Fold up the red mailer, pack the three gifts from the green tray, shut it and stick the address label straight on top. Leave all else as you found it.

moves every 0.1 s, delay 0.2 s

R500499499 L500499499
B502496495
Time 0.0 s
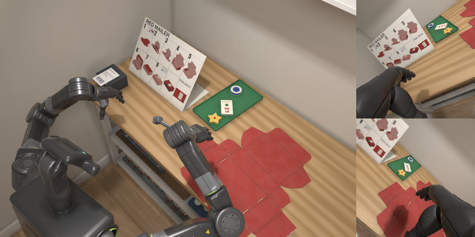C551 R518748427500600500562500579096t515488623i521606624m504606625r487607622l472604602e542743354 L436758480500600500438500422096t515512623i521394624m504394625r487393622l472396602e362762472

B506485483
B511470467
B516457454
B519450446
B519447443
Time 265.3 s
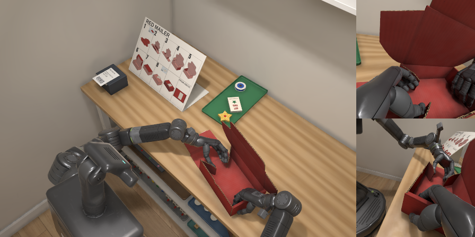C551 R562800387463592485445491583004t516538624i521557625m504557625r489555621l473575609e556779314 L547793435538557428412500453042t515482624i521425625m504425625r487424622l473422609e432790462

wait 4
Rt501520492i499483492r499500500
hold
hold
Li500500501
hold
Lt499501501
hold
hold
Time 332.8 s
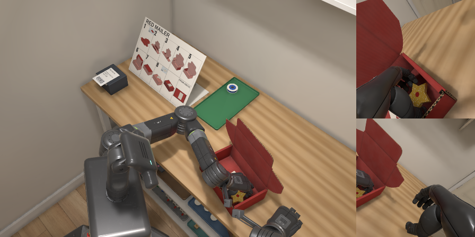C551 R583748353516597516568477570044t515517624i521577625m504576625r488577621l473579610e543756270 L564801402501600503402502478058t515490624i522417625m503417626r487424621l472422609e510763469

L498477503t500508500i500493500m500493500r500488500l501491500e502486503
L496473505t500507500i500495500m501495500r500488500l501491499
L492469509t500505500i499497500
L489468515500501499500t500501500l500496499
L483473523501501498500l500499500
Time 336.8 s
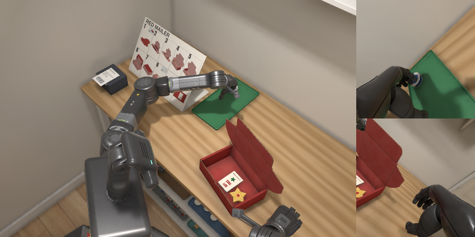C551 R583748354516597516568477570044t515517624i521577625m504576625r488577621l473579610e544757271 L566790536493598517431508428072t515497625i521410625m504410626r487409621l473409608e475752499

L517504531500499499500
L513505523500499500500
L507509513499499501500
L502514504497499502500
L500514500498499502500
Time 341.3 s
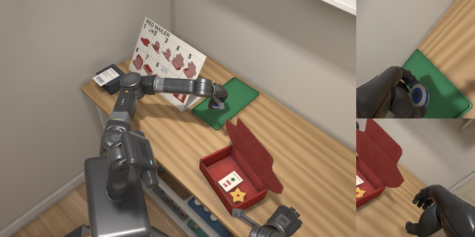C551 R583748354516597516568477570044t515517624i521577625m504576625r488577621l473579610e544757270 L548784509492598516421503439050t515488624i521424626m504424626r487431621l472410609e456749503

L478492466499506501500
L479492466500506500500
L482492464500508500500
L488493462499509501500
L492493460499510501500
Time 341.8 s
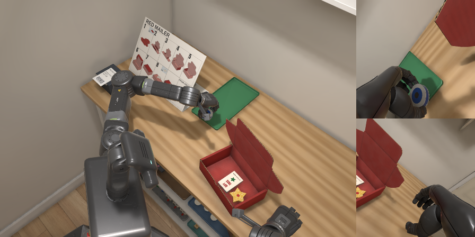C551 R583748354516597516568477570044t515517624i521577625m504576625r488577621l473579610e544757271 L536781491494598517415504448050t514488624i521424626m504424626r487431621l472410609e448747504

L495493459500510500500
L494493459500510500500e513498500
L494493459500511500500
L495494460500511501500
L498494460499510500500
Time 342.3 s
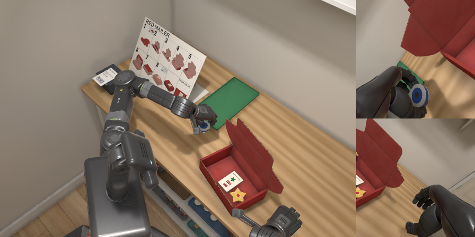C551 R583748354516597516568477570044t515517624i521577625m504576625r488577621l473579610e544757271 L532777469497598518406503466050t515488624i521424626m504424626r487431621l472410609e452746504

L505496462499508500500
L513497462500507500500
L518498463500506500500
L520498463500506500500
L518499464500505500500
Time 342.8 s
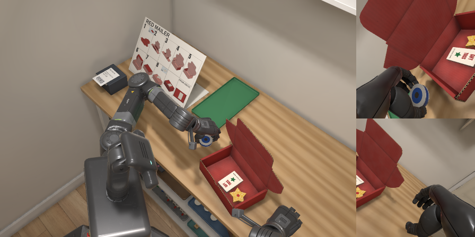C551 R583748354516597516568477570044t515517624i521577625m504576625r488577621l473579610e544757271 L535776451499598518402503479050t514488624i521424626m504424626r487431621l472410609e466748502

L518499465500505500500e540500482
L518508471500504500500
L518518477500503500500
L514530485
L509534492
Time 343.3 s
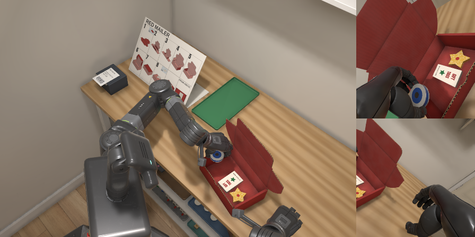C551 R583748353516597516568477570044t515517624i521577625m504576625r488577621l473579610e543757270 L546779433500598518401502488050t515488625i521424626m504424626r487431621l472410609e490751492

L504533498
L501527500
L499521501
L499517500
L499513500e497504501
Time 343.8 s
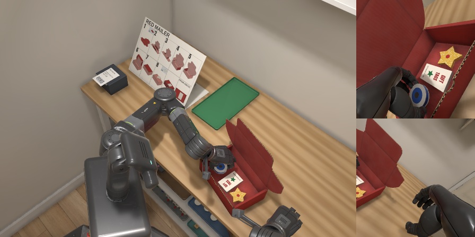C551 R583748353516597516568477570044t515517624i521577625m504576625r488577621l473579610e543757270 L549794431500598518401502488049t515488625i521424626m504424626r487431621l472410609e490758490

L500510500
L499506500
L499504500
L499502500
hold
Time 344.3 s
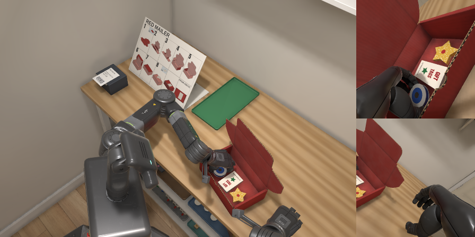C551 R583748353516597516568477570044t515517624i521577625m504576625r488577621l473579610e543757270 L549800431500598518401502488049t515488625i521424626m504424626r487431621l472410609e489761490

hold
hold
R501495507500502500500 L499498500
R503491515500503499500
R505487524501505499500 L499498501500504499500
R506486527501506499500 L499498501500508500500
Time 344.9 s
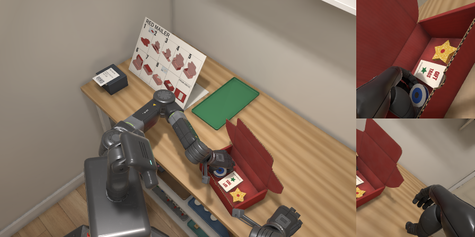C551 R583747354516597516568477569044t515517624i521577625m504576625r488577621l473579610e544756271 L549801431500598518401502488049t515488625i521424626m504424626r487431621l472410609e489761490

R507484529501507499500 L498498501500512500500
R507484530500507499500 L498498500500515500500
R507484531501507499500 L498499500500516500500
R506484530501506499500 L498499500500516500500
R504487531501506499500 L499499500500516499500
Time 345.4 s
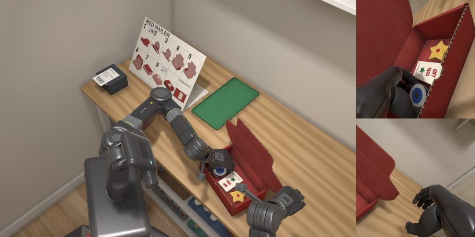C551 R588740370519597515576476561044t515517624i521577625m504576625r488577621l473579610e553749290 L549800431504598518400503507049t515488625i521424626m504424626r487431621l472410609e483760494

R501491532500506499500 L499499500499516499500
R499494534500506499500 L498499500499516500500
R498494534500506499500 L498499501500516500500
R496495533500506500500 L498498500500517500500e488492506
R493495531500504500500 L499498500500516500500
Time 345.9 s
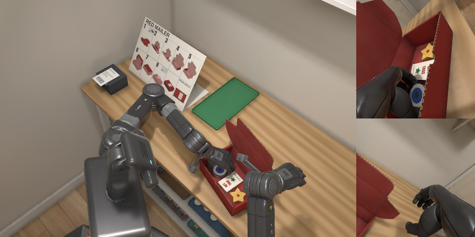C551 R590735387522597513582475552044t515517624i521577625m504576625r488577621l473579610e557742307 L549800431509598516407503536049t515488625i521424626m504424626r487431621l472410609e475758497

R488497530 L499498500500513500500
R484499530501501499500 L498500499500511500500
R483500529e498490522 L499501499
R483500527e497482516 L499503499
R485499523e497479511 L499504499
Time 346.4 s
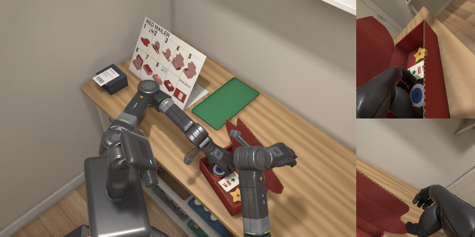C551 R586734402522597512584475547044t515517624i521577625m504576625r488577621l473579610e557739320 L548800431512598513417503556049t514488625i521424626m504424626r487431621l472410609e472755499

R488499518e497482508 L499504499
R494500510
R498499503
hold
hold
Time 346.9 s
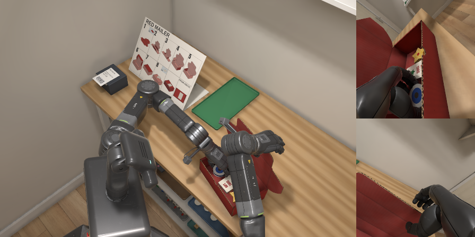C551 R579734413523597512584474547044t515517624i521577625m504576625r488577621l473579610e556731326 L548801431513598513418503558049t513488624i521424625m504424626r487431621l472410609e472756499

hold
hold
hold
R500499497
hold
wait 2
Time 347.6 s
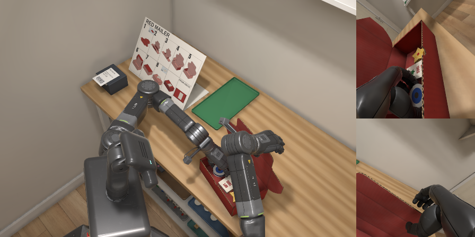C551 R579734413523597513584474547044t515517624i521577625m504576625r488577621l473579610e556731325 L548801431512598513418502557049t513488624i521424625m504424626r487431621l472410609e472756499

R500498499t500503500i500497500m500497500r500498500
Rt500505500i500495500m500495500r500496500l500498499
Rt500505500r500496500
Rt500505500i500495500m500495500r500496500l500497500
Rt500504500i500495500m500495500r500496500l500495500
Rt500504500m500495500r500496500l500495500
Rt500504500i500495500m500495500r500496500l500496500
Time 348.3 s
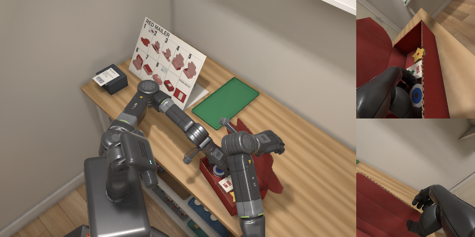C551 R580734413523597513584474547034t515522625i521572625m504571625r488573621l473576609e556731325 L548801431512598513418502557049t514488624i521424625m504424626r487431621l472410609e472756499

Rt500505500i500495500m500495500r500496500l500495500
Rt500505500m500495500r500496500l500495500 Lt503482498i498511498m501507499
Rt500505500i500495500m500495500r500496500l500495500
Rt500505500i500495500m500495500r500496500l500495500
Rt499505500i500495500m500495500r500496500l500495500
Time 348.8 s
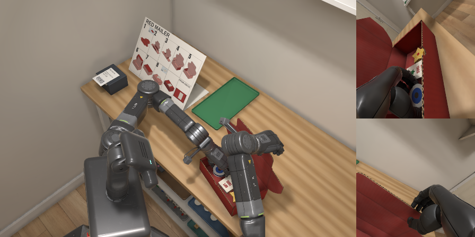C551 R579734413523597513584474547018t515530625i521564625m504562625r488566621l473568609e556731325 L548801431512598513418502557049t514488624i520424625m504424626r487431621l472410609e472756499

Rt499505500i500495500m500495500r500496500l500495500
Rt500505500i500495500m500495500r500496500l500495500
Rt500505500i500495500m500495500r500496500l500495500
Rt500505500i500495500m500495500r500496500l500495500
Ri500495500m500498500r500496500l500495500
